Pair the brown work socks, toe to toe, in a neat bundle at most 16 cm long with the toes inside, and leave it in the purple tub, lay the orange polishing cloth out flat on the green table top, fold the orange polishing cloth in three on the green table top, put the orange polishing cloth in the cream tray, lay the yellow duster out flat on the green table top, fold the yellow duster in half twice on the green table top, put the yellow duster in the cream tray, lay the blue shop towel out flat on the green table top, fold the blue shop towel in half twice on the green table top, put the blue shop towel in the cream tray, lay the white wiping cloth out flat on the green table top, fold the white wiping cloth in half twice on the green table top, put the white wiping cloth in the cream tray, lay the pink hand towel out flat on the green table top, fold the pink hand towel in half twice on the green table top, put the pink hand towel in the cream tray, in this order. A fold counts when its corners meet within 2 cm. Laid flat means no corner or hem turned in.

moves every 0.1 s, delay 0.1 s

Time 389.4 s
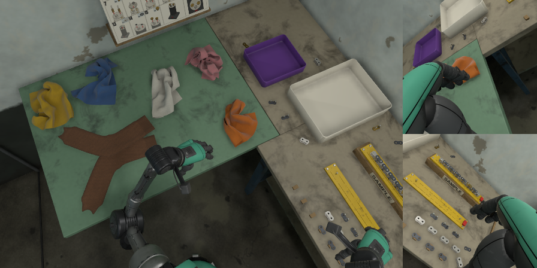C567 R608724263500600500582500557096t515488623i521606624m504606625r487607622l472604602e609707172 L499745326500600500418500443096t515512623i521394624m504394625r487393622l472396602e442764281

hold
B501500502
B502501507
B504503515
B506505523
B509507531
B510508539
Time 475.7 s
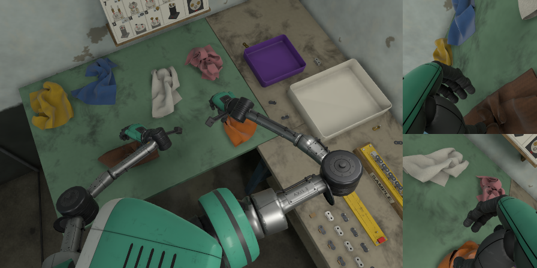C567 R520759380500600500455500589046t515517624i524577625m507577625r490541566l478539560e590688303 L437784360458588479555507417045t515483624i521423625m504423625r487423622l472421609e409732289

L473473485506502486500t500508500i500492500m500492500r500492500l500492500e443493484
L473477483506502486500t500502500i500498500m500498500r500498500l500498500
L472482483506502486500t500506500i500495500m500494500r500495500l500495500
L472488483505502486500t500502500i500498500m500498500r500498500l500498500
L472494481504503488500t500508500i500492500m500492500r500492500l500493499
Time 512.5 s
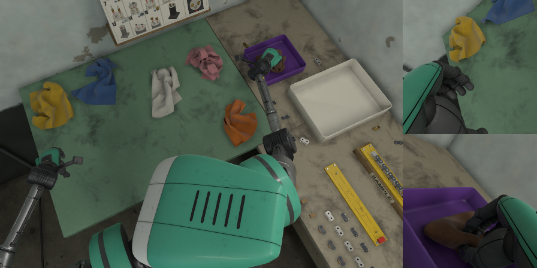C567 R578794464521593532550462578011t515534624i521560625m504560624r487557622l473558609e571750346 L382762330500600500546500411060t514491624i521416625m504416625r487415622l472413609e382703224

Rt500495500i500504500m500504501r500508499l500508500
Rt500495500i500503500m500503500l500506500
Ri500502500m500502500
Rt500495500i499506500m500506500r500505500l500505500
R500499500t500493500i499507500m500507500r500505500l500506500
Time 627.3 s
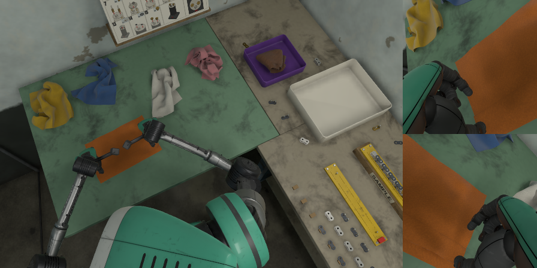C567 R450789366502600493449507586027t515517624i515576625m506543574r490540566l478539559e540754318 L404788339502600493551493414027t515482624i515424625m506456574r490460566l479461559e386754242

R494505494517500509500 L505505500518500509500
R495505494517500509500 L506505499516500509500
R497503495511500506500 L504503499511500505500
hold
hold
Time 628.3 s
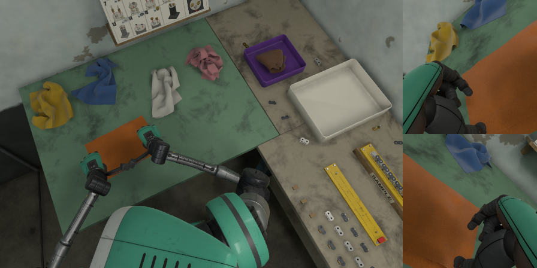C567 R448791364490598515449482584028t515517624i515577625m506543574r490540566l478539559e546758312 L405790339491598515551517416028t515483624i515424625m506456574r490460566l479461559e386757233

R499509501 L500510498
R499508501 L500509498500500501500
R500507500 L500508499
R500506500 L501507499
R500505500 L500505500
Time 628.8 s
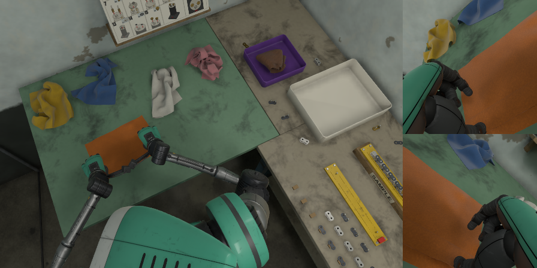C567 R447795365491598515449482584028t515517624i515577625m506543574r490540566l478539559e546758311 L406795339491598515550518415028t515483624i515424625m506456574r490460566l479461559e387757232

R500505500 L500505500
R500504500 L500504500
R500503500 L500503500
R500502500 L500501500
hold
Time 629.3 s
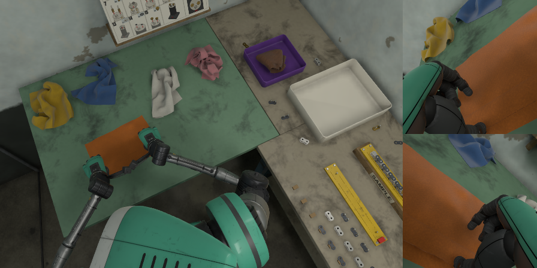C567 R447797365490598515449482584028t515517624i515577625m506543574r490540566l478539559e546759310 L405797339491598515550518415028t515483624i515424625m506456574r490460566l479461559e388758232

hold
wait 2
R499500503t501499500 L499500502
R498500505 L497500505
R496500506 L496500507
R496500506 L496500507
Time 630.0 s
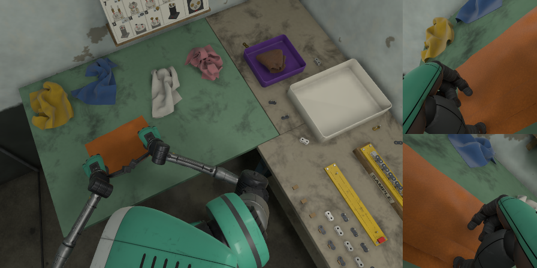C567 R447797366490598515449482584029t515516624i515577625m506543574r490540566l478539559e545759311 L405797340491598515550518415028t515483624i515424625m506456574r490460566l479461559e388758233

R496500506 L497500506
R497500506 L497499506
R496500507t500500501 L496499506
R496500507 L496500506
R497500507e496497505 L496500506
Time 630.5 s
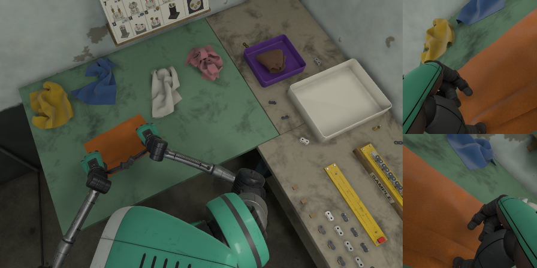C567 R445797370490598515449483584029t515516625i515577625m506543574r490540566l478539559e542758312 L403797343491598515550518415028t515483624i515424625m506456574r490460566l479461559e388757235

R497500506t500501500 L496500506
R497500507 L497500506
R496500505t499502500 L497500506
R498500504t499502499
hold
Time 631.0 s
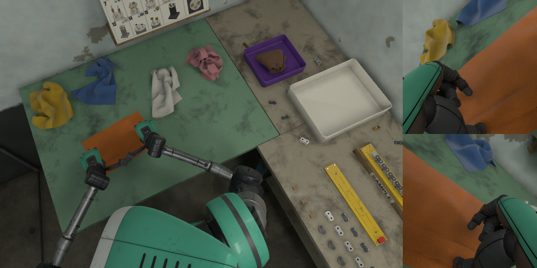C567 R443797372491598515449483584028t515517625i515577625m506543574r490540566l478539559e540757314 L401797346491598515550518415028t515483624i515424625m506456574r490460566l479461559e388757237

L500500500
hold
Rt500499500
hold
R500498500 L500497500
R500495500 L500494500
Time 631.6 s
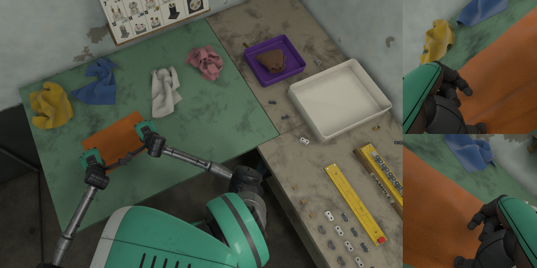C567 R443797372490598515449482584028t514517624i515577625m506543574r490540566l478539559e540757314 L401797346491598515550518415028t515483624i515424625m506456574r490460566l479461559e388757237

R500492499 L500491499
R501491499 L501491499
R501493499 L501493499e496496501
R501494499 L501495499
R501496498t500501500i500499500 L501497497499500499500t500499500
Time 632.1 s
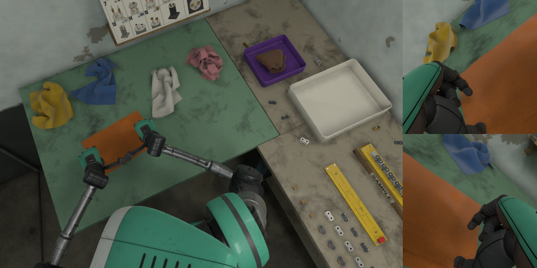C567 R443794372490598515449482584028t514517624i515577625m506543574r490540566l478539559e540757314 L401793346491598515550518415028t515483624i515424625m506456574r490460566l479461559e387756238

R502499496499499499500t501509499i501490499m500500499r500500499l501500499 L502499496t501490499i501509499m500500499r500500499l500500499
R503501495498499499500t500502500i500498500m500501500r500501500l501500500 L503500494498499499500t500498500i499502500m501500500r500501500l501500500
R503501493498499499500t500503500i500495500r500501500 L505501492498499499500t500496500i499504500m500500501r500500501l500500501
R504500492498499499500t500502501i500496500r500500501 L506501491498499499500t499497500i499503500m500500501r500500501l500500501
R505501491498499499500i500495500 L506501490498499499500i500504500
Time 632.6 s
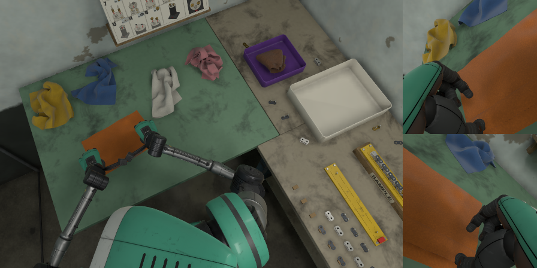C567 R445794369492599512448485584020t515522624i515570625m506544574r490541566l479539559e542757314 L403793343492599512552515416019t515477624i515429625m506456574r490460566l479461560e387756236

R506501491498499498500t500508500i500495500 L506501490498498499500t500492500i500505500
R505502491498499498500t500505500i500496500 L506502490498498499500t500497500
R504501493498499499500t500509500i500494500 L506502492498499499500t500493500i500508500
R503502495498499499500t500504500 L504502494497499499500t500497500i500504500
R501502498498499499500t500504500i500495500 L502502496t500497500i500505500
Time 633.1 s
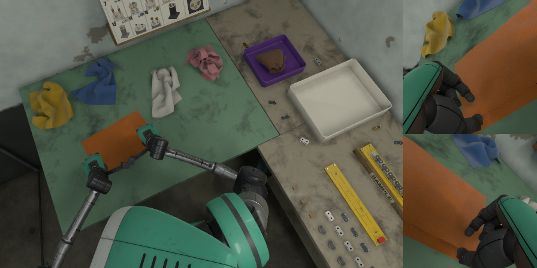C567 R447795365494599509446489584006t515532625i515562626m506544574r490540567l479539559e544757313 L406794338494599509554511416007t515469624i515437625m506456575r490460566l479461560e388757235

R500503499t500502499 L501502499499500499500t500497500i500505500
R500503500t501512496i502489496m500499498r500500498l500500499 L500504499t500496500
R500504500t499501500i500498500m500499500r500500499l500500501 L500504500t500499500
R500504500t500503499i501496499l500499500 L500504500t501491498i502509497m500500498r500500498l500500498
R500504500t501512495i502487494m500500498r500500498l500500498 L500504500t500499500i500500501m500500499r500500499l501500500
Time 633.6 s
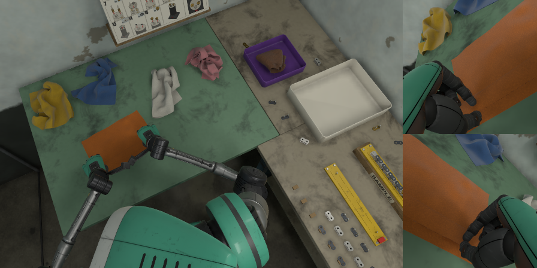C567 R447796365494600508446490583000t515537623i516555625m506543574r490540565l479539560e544757313 L406796338495600508554509416000t515464624i516445625m506456574r490460566l479461559e388757235

R500504500t500498501i500502501m500501500r500500501l500500501 L500504500t500497499i500503499
R500504500t500502500i500498500r499500500l500501500 L500504500t499503501i499496501m500500501r500500501l500500501
R500504499t501513495i502488495m500500498r500501498l500501498 L500504500t500502501
R500503500t500497501i499504501m500500501r500500501l500500501 L500504499
R500502500i499506502l500499501
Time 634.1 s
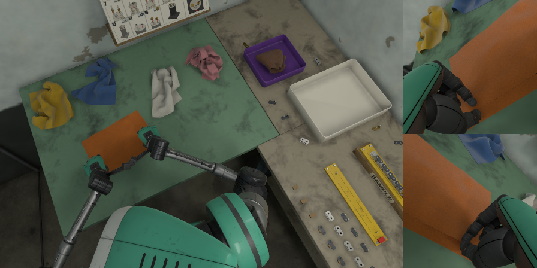C567 R447799365494600508446490583000t515541622i517552624m507544572r490541564l479540558e544757313 L406798338495600508554509416000t515464624i516443625m506456574r490460566l479461560e389758234

R500501500r500500502 L500501500
Rt500498501
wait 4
R500501500
Rt500499501
hold
hold
Rt500498500
hold
R500501501t500494500i499503500 Lt500503500i500497500
R499501502499500500500 L499500502499500499500
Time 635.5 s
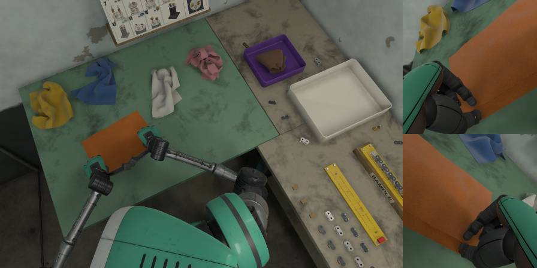C567 R447799365494600508446490583000t515536624i516558625m507544574r490540566l478539559e544757313 L406798338495600508554509416000t515465624i516442625m506456574r490460566l479461560e389758234

R498501503499500499500t500491501i499505500 L498500503t499506500i499495500
R498501504499500499500t500491501 L498500504499500499500t499507500
R498501504499500499500t500490501i499505500 L498500503t500508500i499495500
R498501503499500499500t501490500i500505500 L498500503499500500500t500508500i500496500
R498501503499500499500t500491500i500505500 L498500503499500500500t501508500i500495500
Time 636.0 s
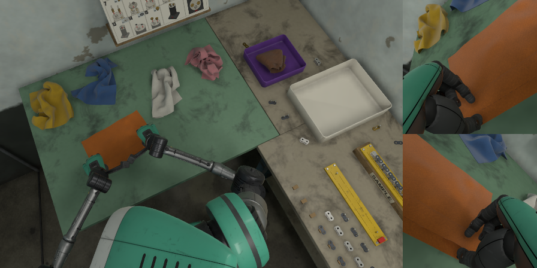C567 R446799367496600506445493583012t515527624i515564625m507544575r490540566l478539559e542757314 L405798339496600506554507416012t515473624i515436625m506456574r490460566l479461560e389758236

R498502503t500491500i500505500 L498500504499500499500t500508500i500495500
R498501503499500499500t500491500i500505500 L498500504499500499500t500508500i499494500
R498501503t500491500i500505500 L498500504t500507500
R499501503499500500500t500490500i500506500 L498500503499500500500t501508500i500494500
R499501503499500500500t500492500 L498500503
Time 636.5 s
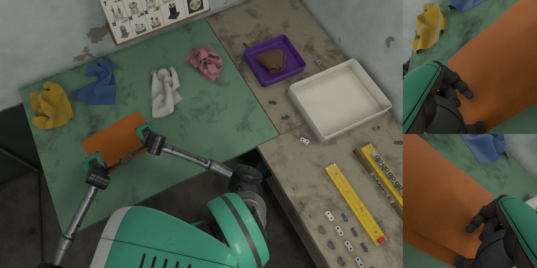C567 R445799369497600504445495584027t515516624i515573625m507544574r490540566l478539559e540757315 L404799341497600504554505416026t515483624i515428625m506456574r490460566l479461560e389757238

R499501502 L498500503
Rt500497501
Rt500499501 Lt500499500
Rt500501501 Lt500498500
Rt500501500 Lt500497501
R500501500t501502500 L500499500t500496501
R500498500t501503500 L500496500
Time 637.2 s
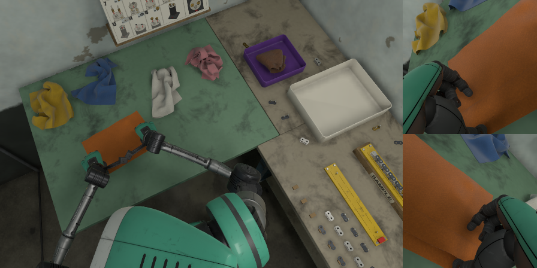C567 R445799369497600503445495584031t515514624i515575625m507544574r490540566l478539559e539756315 L404798341497600504554505416030t515486624i515425625m506456574r490460566l479461560e389757238

R500494500t501504500 L499493500t500496500
R500491501t500503500 L499491500t500498500
R500490501500499500500t500502500i500499500 L499491499499501499500t500498500i500501500
R501491500499495499500t500503500i500497500 L500491499498507499500t500496499i500505499m500500499r500500499l500500499
R503492500497491497500t500509499i501491499m500500498r500500498l501500499 L500492498496513499500t500498500i500502500m499500500r500500501l501500500
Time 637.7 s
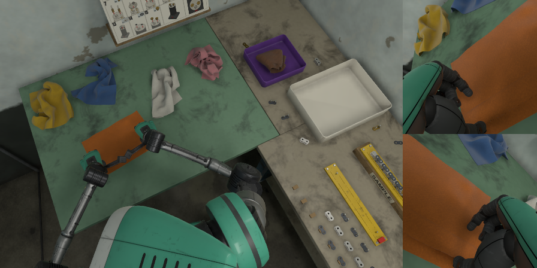C567 R445796369497600503444496583027t516518624i515574625m507544574r490540566l478539559e539755316 L404795341498600503553504415025t515481625i515425625m506456574r490460566l479461560e388756238

R506493499496489496500t500502500i500499500m499500500r500499500l501500500 L499493495495517499500t500494499i500505499m500500499r500500499l500500499e484488497
R508494499496488496500t500507499i500493499m500500498r500500499l500500499e509489511 L498494492495518499500t500499500i500500501m500500501r500500501l500500501
R511495498496488497500t499499500i499502500m500500501r500500501l500500501 L498495489495518498500t500497500i500503500m501500500r500500499l500499500
R514495497496488497500t499500500i499501500 L499495487495518498500t500492499i501508499m500500498r500500498l500499498
R517496496496488496500 L498495485495518498500t500499500i500503500m499500500r500499500l500500499
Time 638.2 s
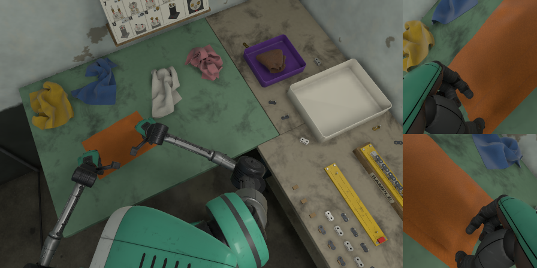C567 R449793368503600497429504571018t515524624i515569625m506544573r490540566l479539559e544751321 L403792337499600495526496404018t516476624i515430625m507456574r490460566l479461559e380751236

R518496495496488496500t500501500i500499500 L497496483495518498500i499498500m500500501r500500501l500501501
R520497495496489496500t501505499i501495499m500500499r500500499l500500499 L497496481495518498500i499497501m500500502
R520498495496489497500t500501500i500499500m500499500r499500500l500501500 L497497480495517499500
R514499497497493498500t500505499i500495499m500500499r500500499l500500499 L499498487496511499500
R506500498t499498501i499502501m500500501r500500501l500500501
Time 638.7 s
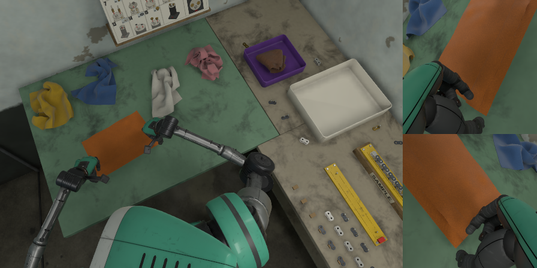C567 R459791366510599493417513555015t515526624i515568625m506543574r490540566l479539559e551747322 L402790328499599487496487401017t515476624i515430626m506457574r490460566l479461560e374746230

Rt500504500i500497500m500500499r500500499l501500500 L500500500
Rt500497501i500503501m500500501r500500501 L500500500500500500500
hold
R499501499 L500502499
R499505498t500499500 L500507497
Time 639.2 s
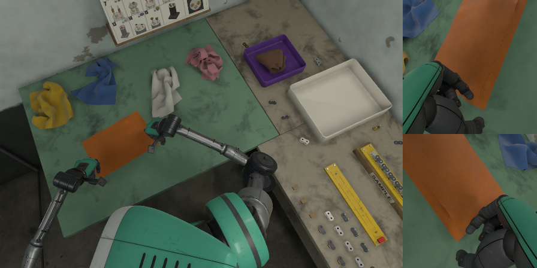C567 R459791366511599492417514554016t515525624i515569626m506543574r490540566l479539559e551747322 L402790328499599486494486401017t515476624i515430626m506457574r490460566l479461560e374745230

R498508498 L501510496
R498509498 L501511497
R498508499 L501510498
R499507499 L501508498
R500506500 L501507499
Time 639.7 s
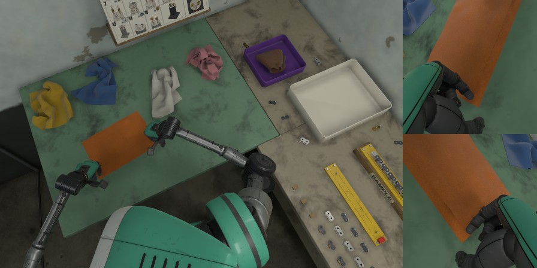C567 R458795365511599492417514554017t515524624i515570626m506543574r490540567l479539559e550748321 L403795326499599486494486401017t515476624i515430626m506457574r490460566l479461560e375747228

R500505500 L500506500
R500505500 L500505500
R500505499 L500504500
L500503499
hold
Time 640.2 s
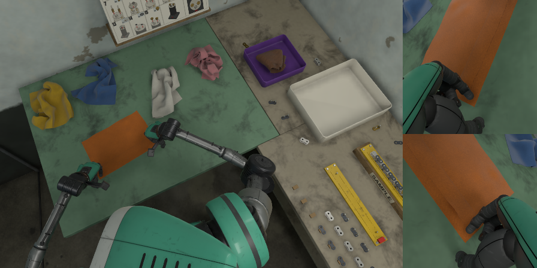C567 R458798365511599492417514554017t515524624i515570626m506543574r490540567l479539559e550749321 L403798326499599486494486401017t515476624i515431626m506457574r490460566l479461560e376747228

R501501500 L500501499
L500501500
hold
R501501499i499499500 L500501499i500500499
R503501493 L502501494
R506500486 L505501489
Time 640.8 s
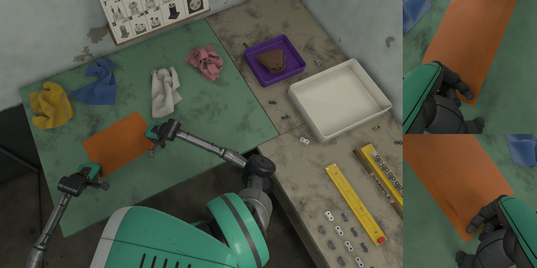C567 R459798364511599492417513554017t515525624i515569626m506543574r490540567l479539559e551749320 L403798326499599486494486401017t515476624i515431625m506457574r490460566l479461560e375747227

R509500482 L507500486
R509500482i500500499 L507500486
R508500482 L506500486
R508500482 L506500486i500500501
R508499483 L506500485
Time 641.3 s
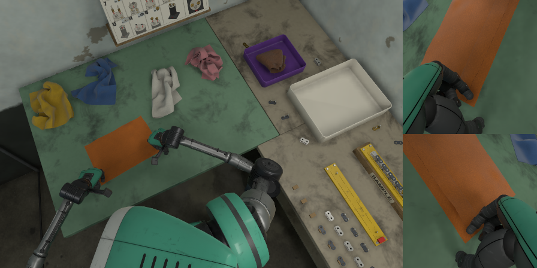C567 R463798356511599492417513554017t515525624i515569625m506543574r490540567l479539559e558749317 L406798319499599487494487401017t515476624i515431625m506456575r490460566l479461560e374747222

R509500482i500500501 L507500485
R508500482 L507500486i500501500
R508500482 L507500486
R508499483 L507501486
R509500482 L507500485i500501500
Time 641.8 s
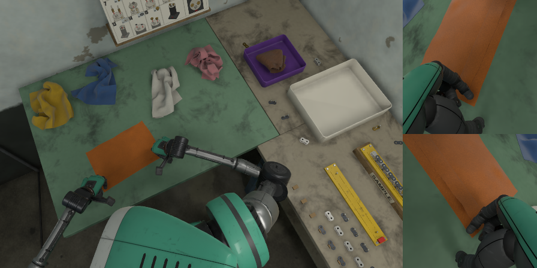C567 R467798347511599492417513554017t515525624i515570626m506543574r490540567l479539559e564748313 L409798312499599487494487401017t515476624i515430626m506457575r490460566l479461560e374745216

R509500482 L506500485
R509500482 L506500486i500501500
R509500483 L506501486
R509500482 L507501486i500501500
R508500483 L507501486
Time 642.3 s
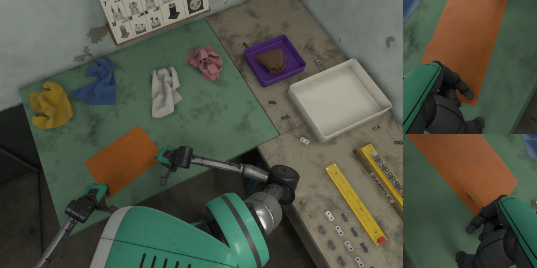C567 R472798338511599492417513554017t515525624i515569626m506543574r490540567l479539559e570746310 L413798305499599487494487401017t515476624i515431626m506457574r490460566l479461560e373744211

R508500482 L507501485
R508500482 L506500485
R509500482 L506500485
R509500482 L506500486
R508500484 L506501486i500501499
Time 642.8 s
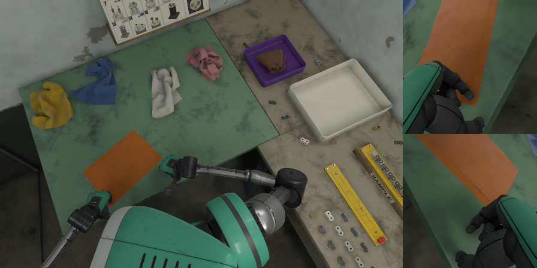C567 R476798329511599492417513554017t515525624i515569626m506543574r490540567l479539559e576743307 L416798298499599487494487401017t515476624i515431626m506457574r490460566l479461560e372741206

R505500489 L504501491
hold
hold
Li499499500
hold
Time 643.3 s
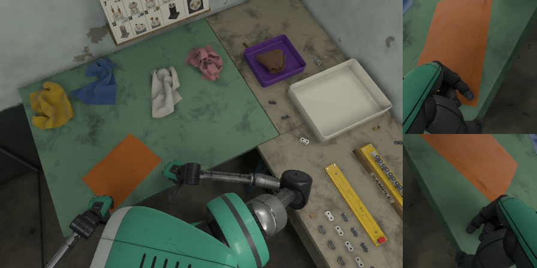C567 R478798326511599492417513554017t515525624i515569626m506543574r490540567l479539559e577742306 L417798295499599486494486401016t515476624i515432625m506457575r490460566l479461560e372741205

R499498501 Li499499501
R499494502 Li500498501
R498491504
R497491506 L500500500
R495493507
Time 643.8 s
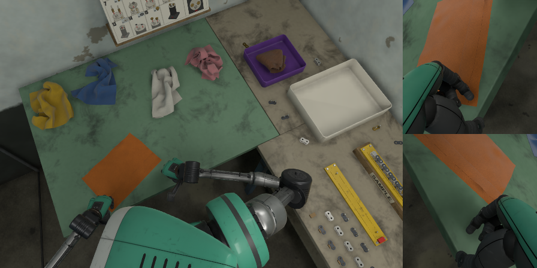C567 R477795327511599492417514554017t515525624i515569626m506543574r490540567l479539559e576742307 L417798295499599486494486401017t515476624i515432625m506457574r490460566l479461560e372741205

R494495509
R493497510
R493498512 Li499498500
R491499514
R489500516
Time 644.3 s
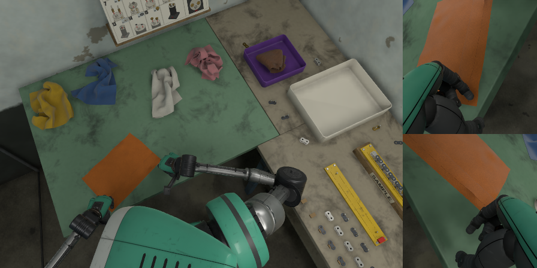C567 R474794332511599492417514554017t515525624i515569626m506543574r490540567l479539559e572744309 L417798295499599486494486401017t515476624i515431625m506457574r490460566l479461560e372741205

R486500518
R485500520
R483500522 Li500498501
R482500523
R485500519
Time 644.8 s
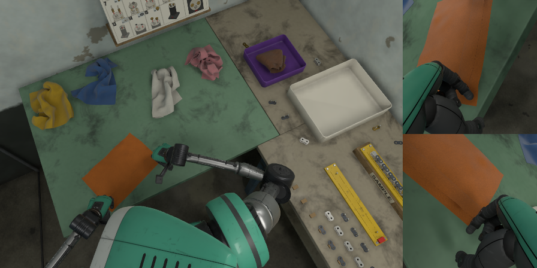C567 R465794343511599492417514554017t515525624i515569626m506543574r490540567l479539559e562749314 L417798295499599486494486401017t515476624i515431626m506457575r490460566l479461560e372741205

R492500510
hold
Li500498500
hold
R500500500
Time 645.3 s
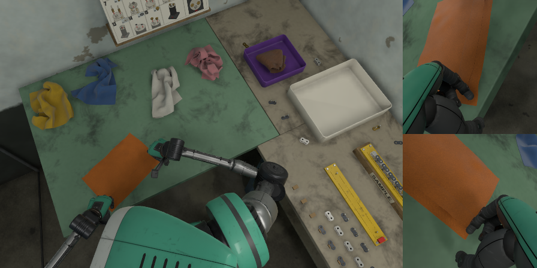C567 R463794345511599492417514554017t515525624i515569626m506543574r490540567l479539559e560749315 L417798295499599486494486401017t515476624i515430626m506457575r490460566l479461560e372741205

R497503500
R495507500
R495508500
R497508500
R499506500
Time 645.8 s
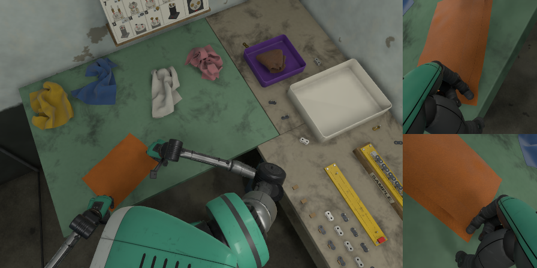C567 R462797345511599492417514554017t515525624i515569626m506543574r490540567l479539559e558751314 L417798295499599486494486401017t515476624i515431626m506457575r490460566l479461560e372741205

R500505500
R500504500
R500505500e501498501
Ri500501500 Li499499500
hold
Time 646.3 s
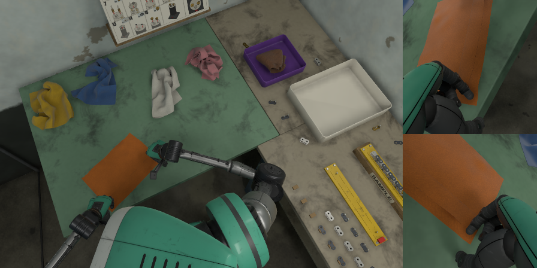C567 R461798345510599492417513554016t515525624i515568625m506543574r490540567l479539559e558750314 L417798295499599486495486401017t515476624i515430626m506456575r490460566l479461560e372740205

Ri500502500
Ri500503500
Ri500503501 Li500499500
R504503497
R508503493i500503501
R512504490i500503501
R513505488
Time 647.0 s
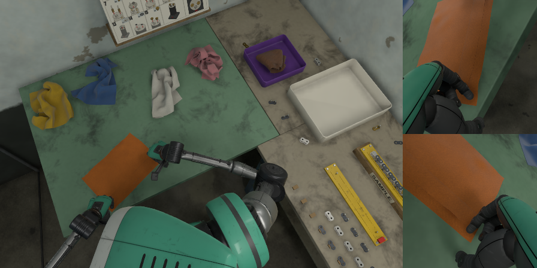C567 R463798343510599493417512554018t515525624i515571626m506543574r490540567l479539559e561749313 L417798295499599486494486401017t515476624i515430625m506456575r490460566l479461560e372741205

R513505487
R513505487i501499500
R513505487i501498500
R513505486i501497499 Li500500501
R513505486i500497499 Li500500501
